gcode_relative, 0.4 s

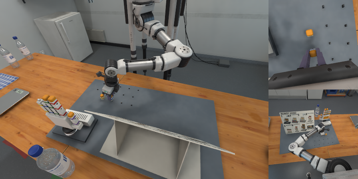R 671 -60 50, 2 -24 -97, -100 -9 0, 21. Base. Camera 1057 318 591, -63 -34 -70, -41 91 -8

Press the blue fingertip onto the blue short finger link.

G91 G1 X31.0 Y-44.7 Z85.7 A0.3 B0.3 C0.6 S0.3
